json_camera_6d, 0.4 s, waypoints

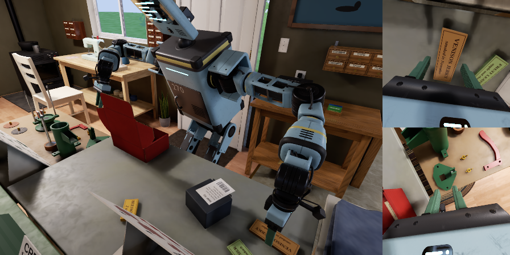R -511 -127 1206, -27 93 25, -67 -37 64, 30. L 255 316 660, -2 87 48, -67 35 -66, 74. Base. Camera 1424, 2 -88 -48
{"right": {"position": [-0.511, -0.127, 1.206], "rotation": [-0.693, -0.004, -0.721, -0.670, -0.368, 0.645], "gripper": 0.030}, "left": {"position": [0.255, 0.316, 0.660], "rotation": [0.746, 0.333, -0.576, -0.666, 0.352, -0.658], "gripper": 0.074}, "base": [0.000, 0.000, 0.000]}

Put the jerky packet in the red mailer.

{"right": {"position": [-0.511, -0.127, 1.206], "rotation": [-0.693, -0.004, -0.721, -0.668, -0.371, 0.645], "gripper": 0.030}, "left": {"position": [0.253, 0.332, 0.667], "rotation": [0.746, 0.333, -0.577, -0.666, 0.351, -0.658], "gripper": 0.074}, "base": [0.000, 0.000, 0.000]}
